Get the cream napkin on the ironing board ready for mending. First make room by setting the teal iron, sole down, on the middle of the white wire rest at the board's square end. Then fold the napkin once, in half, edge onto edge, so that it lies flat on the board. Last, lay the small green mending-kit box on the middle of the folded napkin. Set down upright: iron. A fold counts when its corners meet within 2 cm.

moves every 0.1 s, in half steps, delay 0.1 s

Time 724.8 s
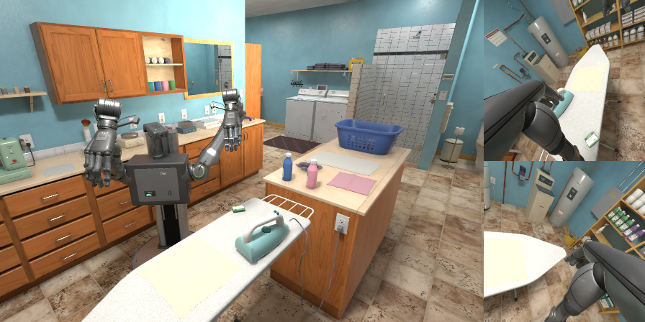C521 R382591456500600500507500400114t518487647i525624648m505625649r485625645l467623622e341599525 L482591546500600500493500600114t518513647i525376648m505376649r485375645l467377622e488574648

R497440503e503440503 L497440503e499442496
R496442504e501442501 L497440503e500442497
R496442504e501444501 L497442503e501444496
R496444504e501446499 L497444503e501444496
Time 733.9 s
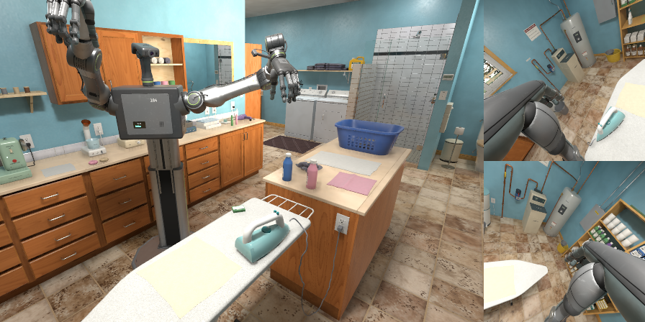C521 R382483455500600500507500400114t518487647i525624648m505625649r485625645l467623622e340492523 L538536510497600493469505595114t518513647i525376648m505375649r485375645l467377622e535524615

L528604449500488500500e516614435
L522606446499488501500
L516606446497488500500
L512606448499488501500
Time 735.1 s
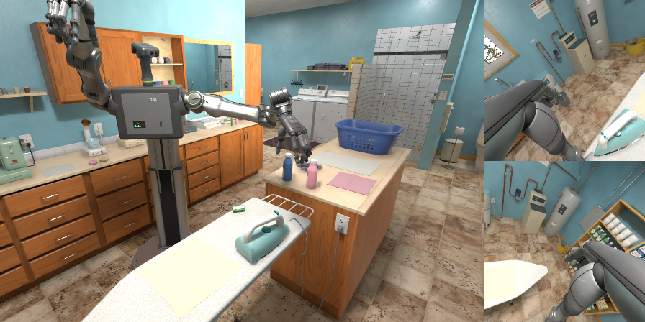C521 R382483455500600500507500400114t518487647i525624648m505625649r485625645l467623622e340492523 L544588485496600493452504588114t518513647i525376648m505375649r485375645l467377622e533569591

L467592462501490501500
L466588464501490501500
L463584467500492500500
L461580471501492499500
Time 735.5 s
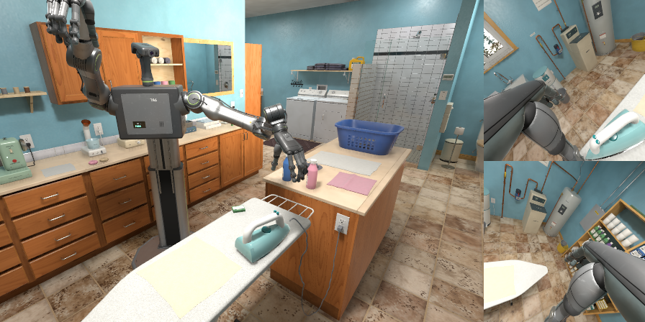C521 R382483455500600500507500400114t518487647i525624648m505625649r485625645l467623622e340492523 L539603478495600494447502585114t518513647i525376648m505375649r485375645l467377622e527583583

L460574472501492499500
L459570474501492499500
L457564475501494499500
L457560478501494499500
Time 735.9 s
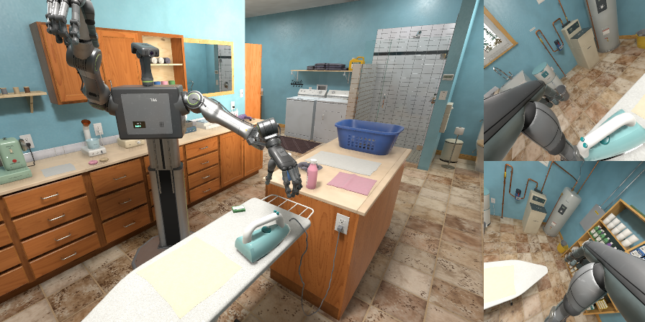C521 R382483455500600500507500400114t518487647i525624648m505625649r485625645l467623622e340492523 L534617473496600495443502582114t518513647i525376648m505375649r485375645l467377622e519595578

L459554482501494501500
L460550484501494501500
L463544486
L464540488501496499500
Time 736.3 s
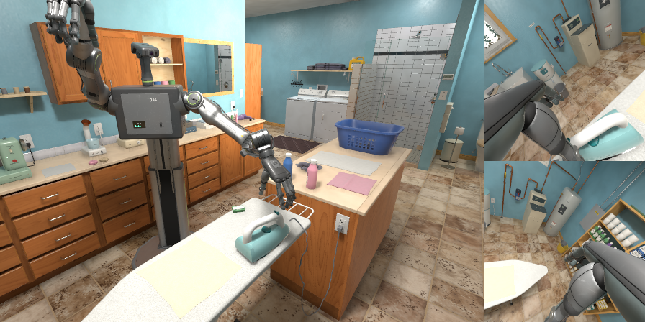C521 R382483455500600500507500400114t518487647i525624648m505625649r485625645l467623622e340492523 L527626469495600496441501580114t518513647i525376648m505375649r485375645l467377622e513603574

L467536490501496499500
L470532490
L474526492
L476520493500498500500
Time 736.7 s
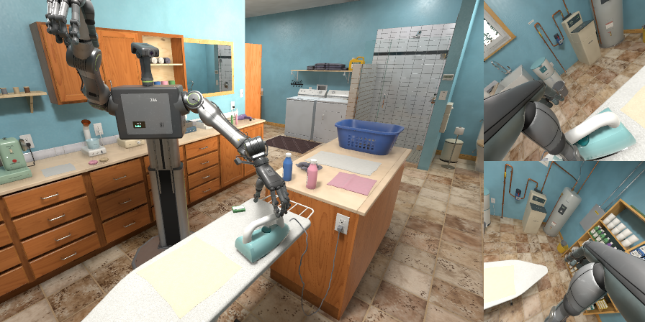C521 R382483455500600500507500400114t518487647i525624648m505625649r485625645l467623622e340492523 L522633466496600497439500579114t518513647i525376648m505375649r485375645l467377622e507609571

L479514496
L483512497500498500500
L489506500
L493502501
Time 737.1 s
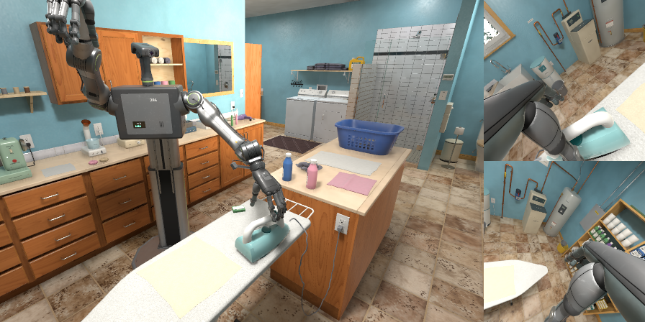C521 R382483455500600500507500400114t518487647i525624648m505625649r485625645l467623622e340492523 L519637465496600497438500579114t518513647i525376648m505375649r485375645l467377622e504611570

hold
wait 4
L496494504
hold
L496494504
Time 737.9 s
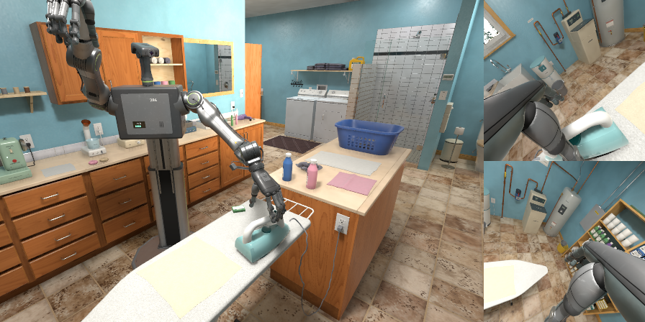C521 R382483455500600500507500400114t518487647i525624648m505625649r485625645l467623622e340492523 L518637465496600497438500578114t518513647i525376648m505375649r485375645l467377622e503612569

hold
hold
L497502503t500498501i500502501m500502500r500502500l500502501
L497508503t500494501i500506501m500506500r500506500l500504502
L497522503t500491501i500509501m500509500r500509500l500506503
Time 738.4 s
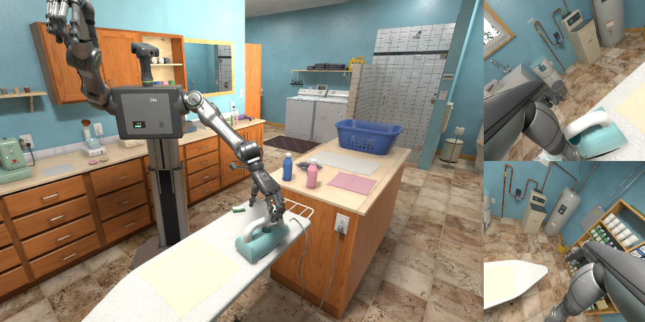C521 R382483455500600500507500400114t518487647i525624648m505625649r485625645l467623622e340492523 L518637465496600497438500578114t518511647i525377649m505377649r485376645l467378623e503612570

L497532503t500490500i500510500m500511500r500510500l500506503
L497542503501498499500t500490500i500509500m500511500r500510500
L497544503t500490500i500509500m500511500r500511500l500505502
L499544501t500490500i500510500m500510500r500511500l500506503
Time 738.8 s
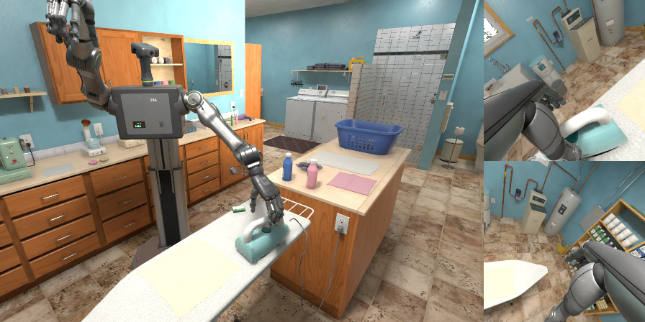C521 R382483455500600500507500400114t518487647i525624648m505625649r485625645l467623622e340492523 L518643465496600497438500578090t518498648i525390650m505390649r485389645l467385626e502614570

L497542503t500489500i500510500m500510500r500511500l500506503
L497538503499500499500t500489500i500510500m500511500r500510500l500508502
L497530503t500490500i500510500m500511500r500511500l500509501
L499522504t500490500i500510500m500511500r500511500l500509500
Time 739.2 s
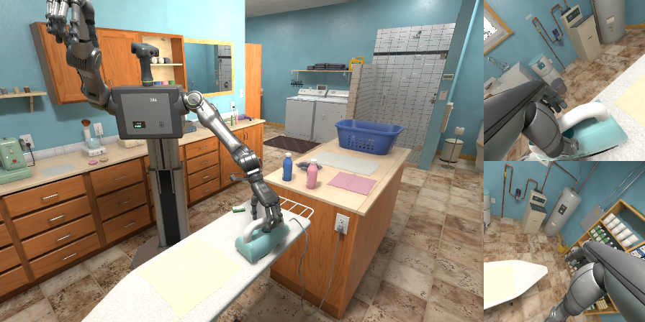C521 R382483455500600500507500400114t518487647i525624648m505625649r485625645l467623622e340492523 L518650465496600497437500578064t518485648i525403650m505404649r485403645l467396631e499618571

L499514501t500492500i500505500m500505500r500505500l500508499
Lt500498500i500505500m500504500r500504500l500508499
Lt500498500l500505500
L497498503i500504499l500505500
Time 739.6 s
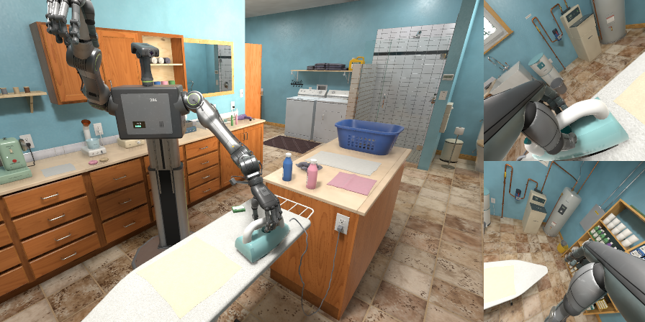C521 R382483455500600500507500400114t518487647i525624648m505625649r485625645l467623622e340492523 L518653465497600497437500578048t518478648i525412650m505412649r485411645l468407630e498619572

Lt499500500i500501500l500502500
Lt500499500l500502500
Lt500499500i500499500
Lt500496500i500504500m500503500r500504500l500504500
Lt500495500i500506500m500505500r500505500l500505500
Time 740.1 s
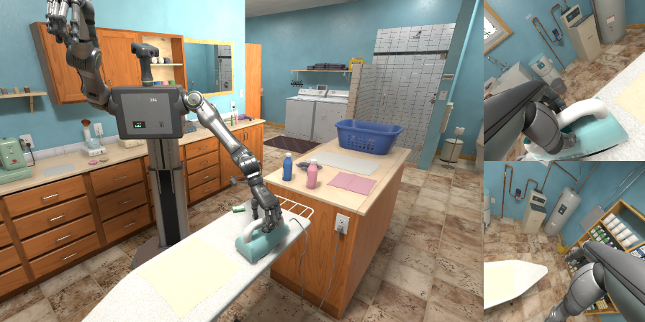C521 R382483455500600500507500400114t518487647i525624648m505625649r485625645l467623622e340492523 L518653465497600497437500578045t518476648i525414649m505413649r485413645l468410630e498619572

Lt500495500m500505500r500505500l500505500
Lt500495500i500506500m500505500r500505500l500505500
Lt500495500i500506500m500505500r500505500l500505500
Lt500495500i500506500m500505500r500505500l500505500
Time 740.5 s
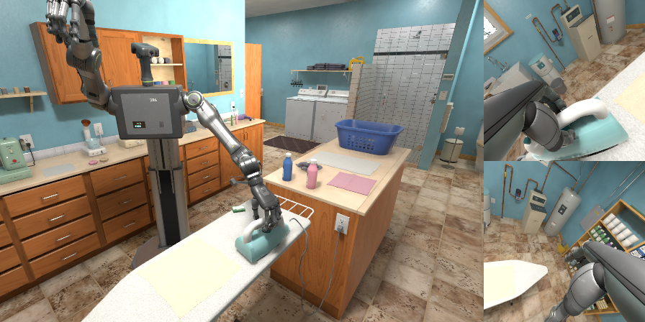C521 R382483455500600500507500400114t518487647i525624648m505625649r485625645l467623622e340492523 L518653465497600497437500578032t518470648i525421650m505419649r485419645l468417630e498619572

Lt500495500i500506500m500505500r500505500l500505500
Lt500495500i500506500m500505500r500505500l500505500
Lt500495500i500506500m500505500r500505500l500505500
Lt500495500i500506500m500505500r500505500l499500500
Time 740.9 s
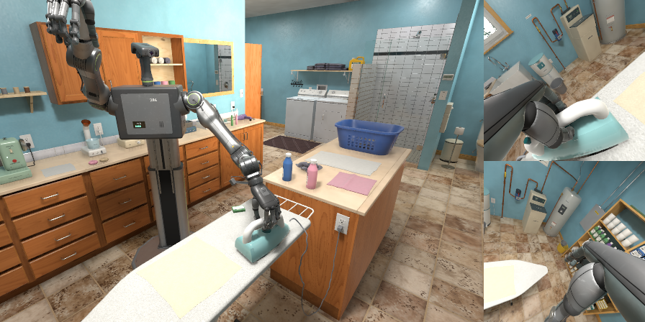C521 R382483455500600500507500400114t518487647i525624648m505625649r485625645l467623622e340492523 L518653465497600497437500578019t518464648i525429650m505426649r485426645l468422630e498619572

Lt500495500i500507500m500505500r500505500l500499500
Lt500500499i500502500m500505500r500505500
Lt500500499i500501499m500505500r500500499
L497496503m500505500r500499499
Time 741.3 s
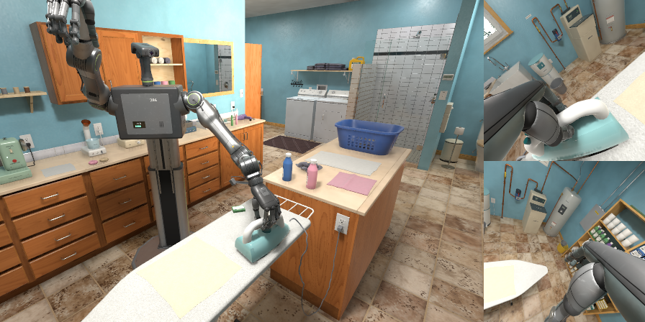C521 R382483455500600500507500400114t518487647i525624648m505625649r485625645l467623622e340492523 L518653465497600497437500578013t518463648i525432650m505432649r485430646l468422630e498619572

Lm500505500
Lt500496499i500504499m500501499r500501500
Lt501485496i499510497m500502498r500502499l500501500
Lt502476492i499515495m500505497r500504499
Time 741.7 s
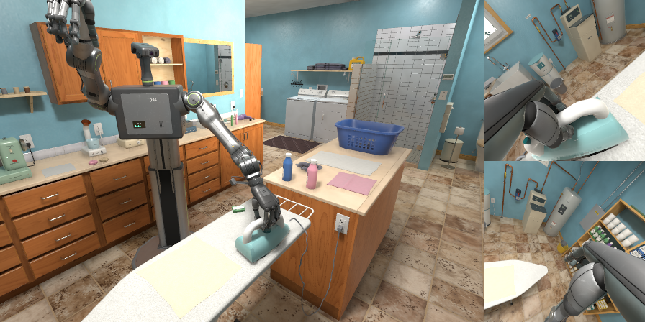C521 R382483455500600500507500400114t518487647i525624648m505625649r485625645l467623622e340492523 L518654465497600497437500578010t518462648i525432650m505435649r485429645l468422630e498619572

Lt503474491i499516494m500507497r501504499
Lt503475491l500502500
Lr501504499
hold
Lt502475491i499515494l500502500
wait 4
L499488501l500503499
hold
hold
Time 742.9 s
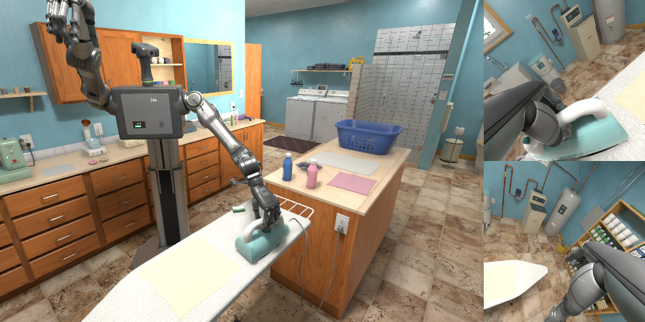C521 R382483455500600500507500400114t518487647i525624648m505625649r485625645l467623622e340492523 L518654465496600497437500578006t518459647i525434649m505437648r486431645l467423630e498620572

L496482501
L496476501
L496462501
L496450504
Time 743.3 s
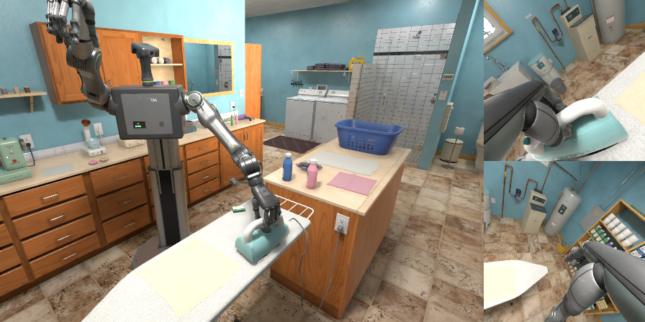C521 R383483455500600500507500400114t518487647i525624648m505625649r485625645l467623622e340492523 L518653465496600497437500578006t518459647i525434649m505437649r486431645l467424630e499619572

L499438510500502500500
L502422518500506500500r500505498l501502500
L506416534501514499500
L511418552501520499500
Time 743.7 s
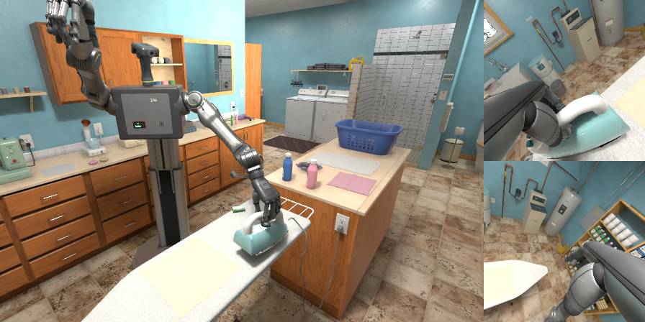C521 R382483455500600500507500400114t518487647i525624648m505625649r485625645l467623622e340492523 L519645466495600496439500579005t518459647i525435649m505437649r485430645l467425630e502616572

L519428575501528499500
L525440592501536499500
L531452606501542499500r500507497
L534464614501546499500
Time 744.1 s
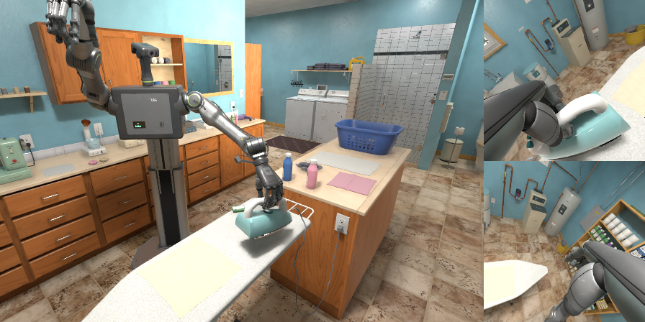C521 R382483455500600500507500400114t518487647i525624648m505625649r485625645l467623622e340492523 L522635477495600497452500588005t519458647i525435649m505437649r485430645l468425630e513609582

L535474618501546499500
L535480618500546500500
L535484618500546500500
L537486620500546500500
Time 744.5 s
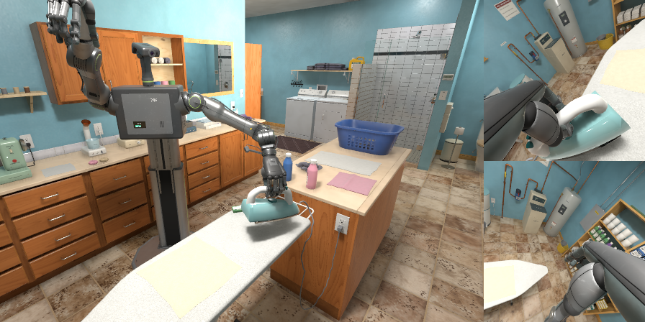C521 R383483455500600500507500400114t518487647i525624648m505625649r485625645l467623622e340492523 L527633496495600499477500597005t519459647i525435649m505437649r484430645l468425630e528595605

L540488620501546499500
L541488618501546499500
L541490615501546499500
L541490610500544500500
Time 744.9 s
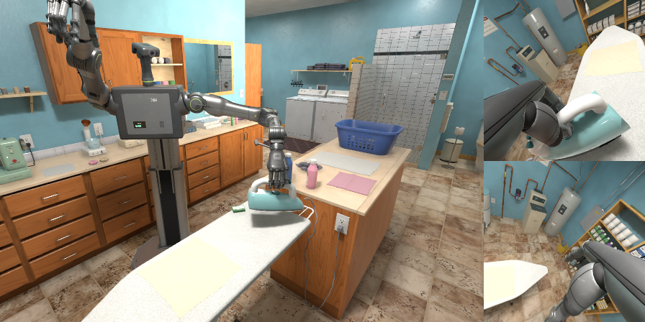C521 R382483455500600500507500400114t518487647i525624648m505625649r485625645l467623622e340492522 L533633515495600500503500600005t519458647i525435649m505437649r484430645l468425630e536574624

L541492604500540500500
L541494601499538499500
L541498599499538499500
L542502600500538497500
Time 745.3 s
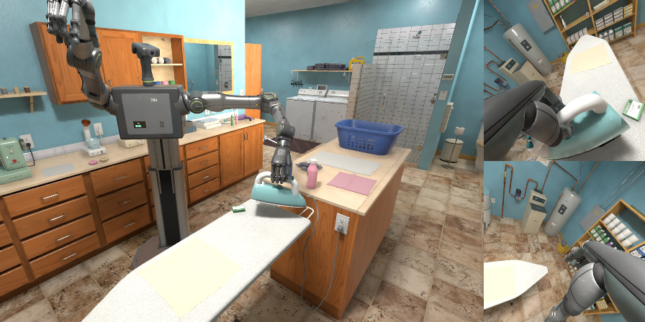C521 R382483455500600500507500400114t518487647i525624648m505625649r485625645l467623622e340492522 L540633532495600501527500596005t519458647i525435649m505437649r484430645l468425630e537553633

L542508603500540497500t501476491i499513495r501508497
L542514606501540499500
L542522606500540500500
L539530597500536500500
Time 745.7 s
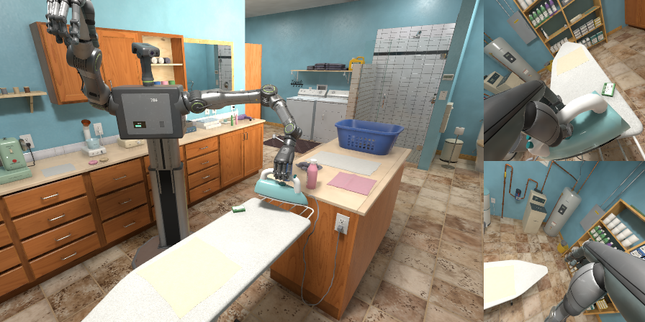C521 R382483455500600500507500400114t518487647i525624648m505625649r485625645l467623622e340492522 L546637547495600503548500588005t519458647i526435649m505437649r484431645l468425630e537543637

L535538584499532499500
L525544566500524497500
L518546548500518497500
L509544531
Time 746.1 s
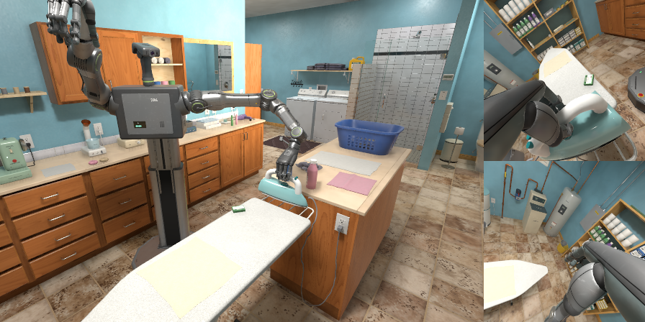C521 R383483455500600500507500400114t518487647i525624648m505625649r485625645l467623622e340492522 L552644560496600503562500578005t519458647i526435649m505437649r484431645l468425630e536551641

L503538517
L499526510t500477491r502509496l499501500
L497512506499502499500
hold
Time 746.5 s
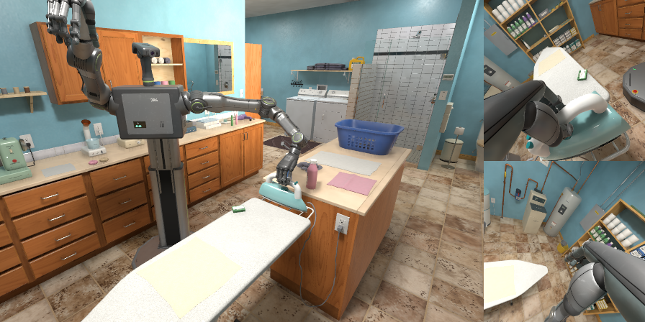C521 R382483455500600500507500400114t518487647i525624648m505625649r485625645l467623622e340492522 L553653563496600504565500576005t519458647i526435649m505437649r485431645l467426630e535563643

L497492503
Lr501508496l501502500
hold
hold
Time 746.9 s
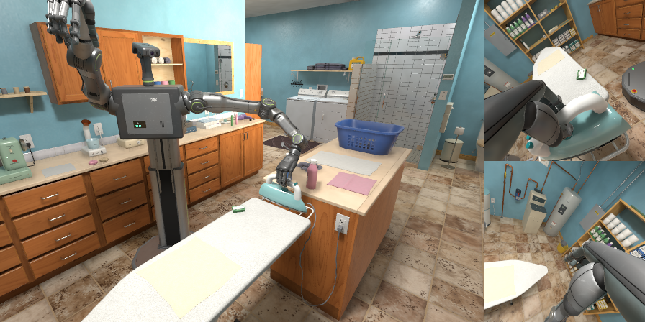C521 R382483455500600500507500400114t518487647i525624648m505625649r485625645l467623622e340492522 L553653563496600504565500576005t519458647i526435649m505437649r486431645l467426630e535564643

hold
L497488503497500497500
L496490504
L496492504
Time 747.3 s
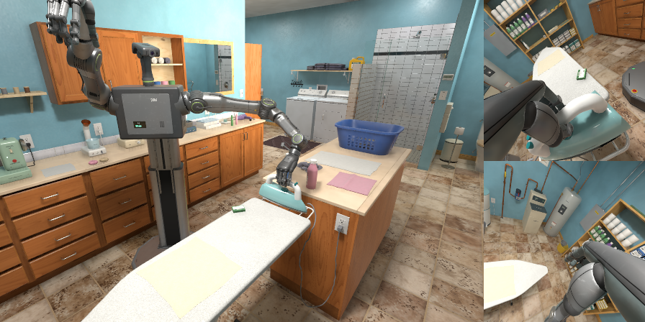C521 R382483455500600500507500400114t518487647i525624648m505625649r485625645l467623622e340492522 L553653563496600503565500576005t519458647i526435649m505437649r486431645l468426630e535564643

hold
hold
hold
hold
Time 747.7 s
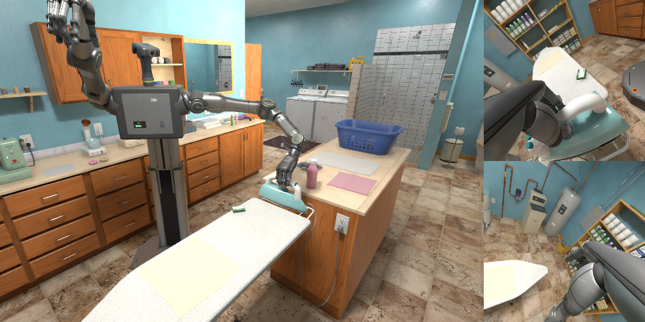C521 R382483455500600500507500400114t518487647i525624648m505625649r485625645l467623622e340492522 L553654563496600503565500576005t519458647i526435649m505437649r486431645l468426630e535564643

L496488504497500497500t499477492r500508496l501502499
L496490504494502494500
L496492507493506490500
L494492509489508486500l501500500
L493494510487510485500
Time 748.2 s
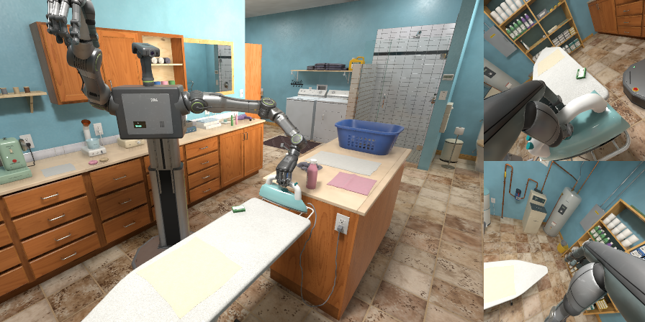C521 R382483455500600500507500400114t518487647i525624648m505625649r485625645l467623622e340492522 L553654563498600502566500575005t519459647i526435649m505437649r485431645l468427630e535563644

L493494510486508483500
L494494509487508485500
L497492506490506487500
L496490504493504493500
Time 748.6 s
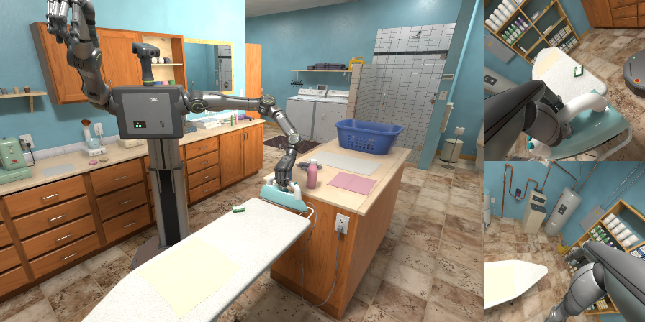C521 R382483455500600500507500400114t518487647i525624648m505625649r485625645l467623622e340492522 L553655564506600495570499572004t518458647i526435649m505437649r485431645l468426630e535559646

hold
Li498511496m501505497l499500500
hold
hold
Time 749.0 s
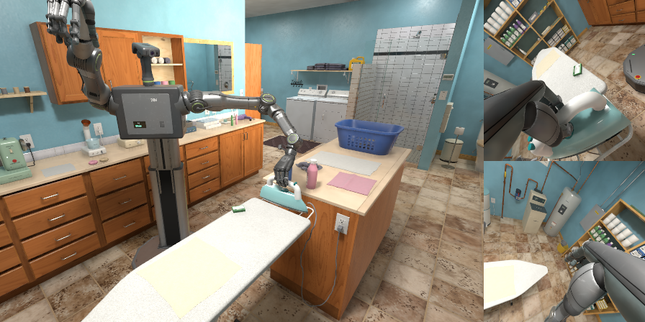C521 R382483455500600500507500400114t518487647i525624648m505625649r485625645l467623622e340492522 L553655564509599493571499571004t518458647i525435649m505437649r485430645l468427630e535558647

hold
L497490503
L497494503
L497498503
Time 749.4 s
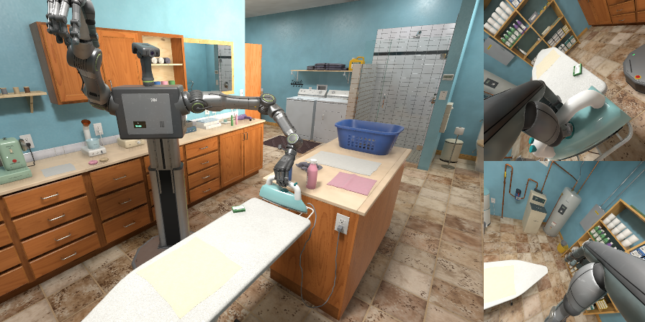C521 R382483455500600500507500400114t518487647i525624648m505625649r485625645l467623622e340492522 L553655564509599493571499571004t518458647i524435649m505437649r485431645l468427630e535558647

L497500503497500497500t499479492r502510495l500501500
L497502503
L497506503
L496508501m500503498r501508496
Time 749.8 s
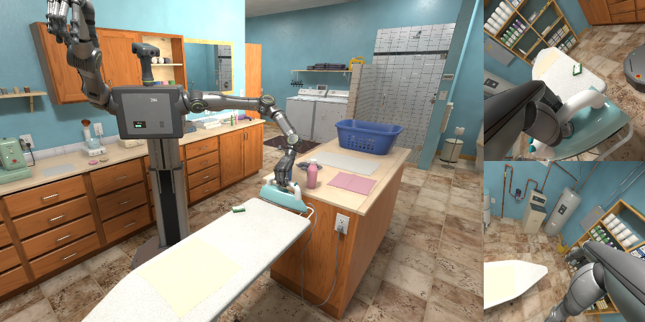C521 R382483455500600500507500400114t518487647i525624648m505625649r485625645l467623622e340492522 L553656564509599492571499571002t518457647i524436648m505438648r485431644l467427630e535559647

L497488503
L496484501m500500501r500506497l500501500
Lt501483494m500502499
hold
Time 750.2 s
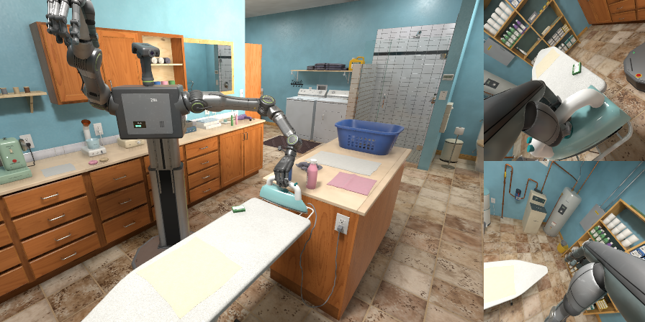C521 R383484455500600500507500400114t518487647i525624648m505625649r485625645l467623622e340492523 L554657564509599492571499570000t517454646i524437648m505440647r485433643l467427630e535560647

Lm500502499
Lm500501500l501501500
hold
L497488503
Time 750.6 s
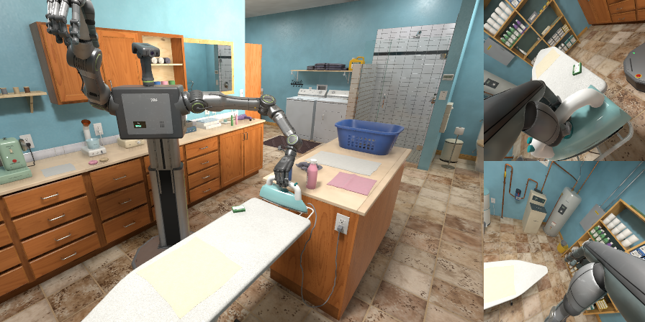C521 R382483455500600500507500400114t518487647i525624648m505625649r485625645l467623622e340492522 L553657564509599492571499571000t517455646i524437648m505441647r485433643l467428630e535559647

hold
hold
hold
hold
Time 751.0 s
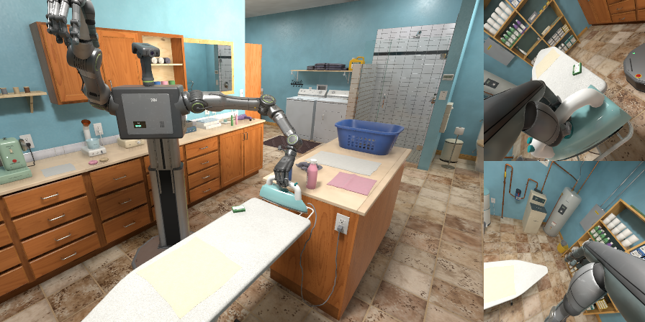C521 R382483455500600500507500400114t518487647i525624648m505625649r485625645l467623622e340492522 L554656564509599492571499571000t517455646i524437648m505441647r485433643l468428630e535559647

hold
hold
Li500509497m500502498r501506497l499501499
hold
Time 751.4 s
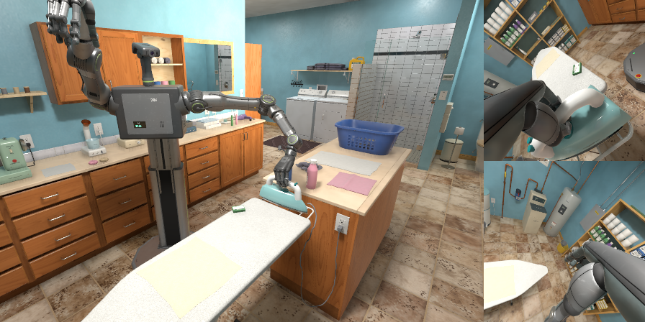C521 R382483455500600500507500400114t518487647i525624648m505625649r485625645l467623622e340492522 L554657564509599492571499571000t517455646i524437648m505441647r485433643l468428630e535559647

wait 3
L494490503
L494492503
L496496501
L497500503
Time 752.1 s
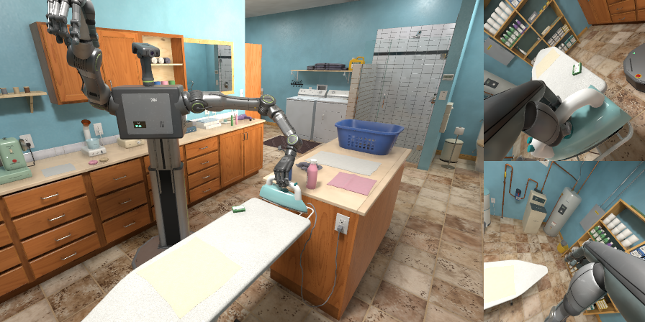C521 R382483455500600500507500400114t518487647i525624648m505625649r485625645l467623622e340492522 L553657564509599492571499571000t517454646i524436649m505441646r486433643l467428629e535559647

L497502503t502484495i500511496r500505498l501501500
L497506503
L497508503
L497490503
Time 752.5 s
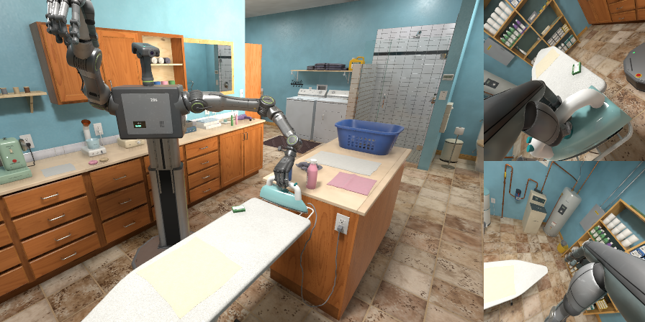C521 R382483455500600500507500400114t518487647i525624648m505625649r485625645l467623622e340492522 L553658564510599492571499571000t518455646i525437648m505442646r485433643l467428629e535561648

Li499508497
Lr501504498
hold
L494488503
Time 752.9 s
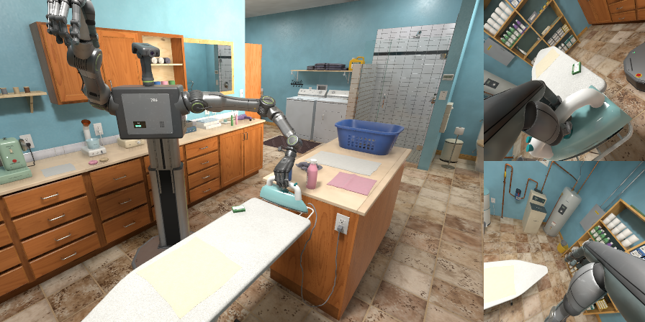C521 R383484455500600500507500400114t518487647i525624648m505625649r485625645l467623622e340492523 L554658564509599492571499571000t518454646i525437648m505442645r485434643l467428629e535561647

hold
hold
L496490501
L496492501
L496496501
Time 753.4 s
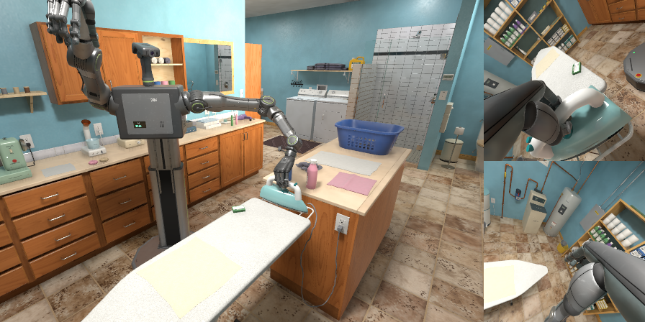C521 R382483455500600500507500400114t518487647i525624648m505625649r485625645l467623622e340492522 L554658564509599492571499570000t518454646i525437648m505442645r486434643l467428630e535561647

L496500504
L496504504
L497508503
L496510501t500485495m500502499r500503499
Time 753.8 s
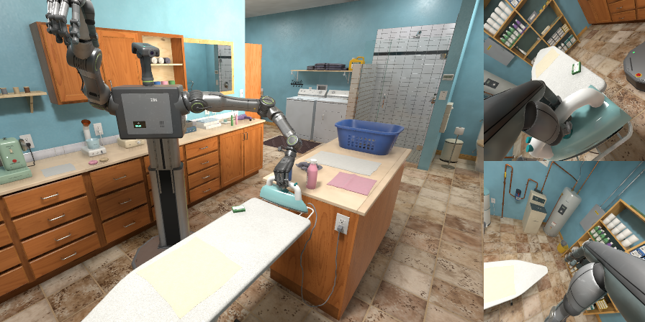C521 R382483455500600500507500400114t518487647i525624648m505625649r485625645l467623622e340492522 L554658564510599492571499571000t518454646i525437648m505442645r486434643l467428629e535562648

Lt501484495i499509497m500501501l501502500
L496504501
Lt501485495i499510497m500502500r500497502l501503499
Lt501485494i499511496m500503499
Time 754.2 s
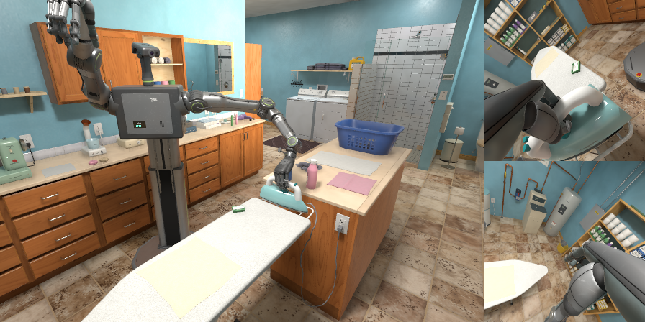C521 R382483455500600500507500400114t518487647i525624648m505625649r485625645l467623622e340492523 L553660564509599492571499570000t518451646i525439648m505442646r486437642l468429630e534564648

Lt501484494
L497498503i499511496
Lr500501500
L497496503t501483494m500502499
L497492503i500512495
L497486503
